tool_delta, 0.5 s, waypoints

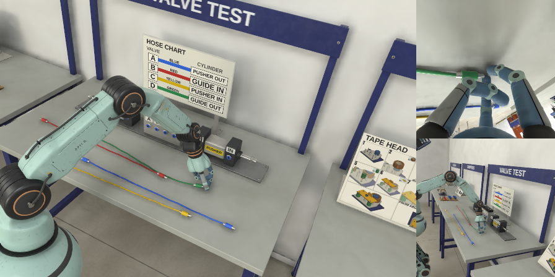R 99 1019 1038, 35 93 -13, 87 -38 -32, 21, tips 0 28 101, 10 6 147, -13 9 148. Base. Camera 1032, 6 60 80, 99 -11 0

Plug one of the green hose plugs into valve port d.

R498499483501502497498t500498501i501500500m502498500 B500500500
